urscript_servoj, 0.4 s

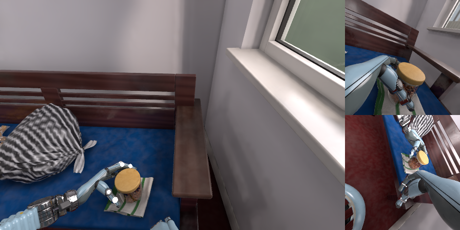R joints 26 25 -60 135 -1 -105 38, 313 -4 579, -30 -33 -90, 81 42 -42, 37, tips 16 62 127, 25 116 128, 6 116 127, -11 117 122, -28 119 106. L joints 35 55 -55 73 -3 31 116, 544 132 550, -26 -83 -50, -95 30 0, 108, tips 16 -22 126, 25 -156 127, 7 -156 127, -12 -155 122, -28 -157 102. Torso joints 201. Head -6 40. Camera 207 -8 1163, 76 -8 -65, -10 -99 0
servoj([0.4594, 0.4305, -1.0551, 2.3604, -0.0128, -1.8335, 0.6700]) # right
rq_move(166) # right
set_thumb([0.016, 0.062, 0.127]) # right
set_index([0.025, 0.116, 0.128]) # right
set_middle([0.006, 0.116, 0.127]) # right
set_ring([-0.011, 0.117, 0.122]) # right
set_little([-0.028, 0.119, 0.106]) # right
servoj([0.6151, 0.9523, -0.9613, 1.2767, -0.0580, 0.5463, 2.0296]) # left
rq_move(0) # left
set_thumb([0.016, -0.022, 0.126]) # left
set_index([0.025, -0.156, 0.127]) # left
set_middle([0.007, -0.156, 0.127]) # left
set_ring([-0.012, -0.155, 0.122]) # left
set_little([-0.028, -0.157, 0.102]) # left
set_torso([0.201])
set_head([-0.1015, 0.7022])

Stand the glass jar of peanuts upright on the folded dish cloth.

set_thumb([0.017, 0.062, 0.127]) # right
set_little([-0.028, 0.118, 0.107]) # right
servoj([0.6223, 0.9650, -0.9633, 1.2703, -0.0553, 0.5600, 2.0390]) # left
set_thumb([0.016, -0.023, 0.126]) # left
set_ring([-0.012, -0.156, 0.122]) # left
set_little([-0.028, -0.156, 0.103]) # left
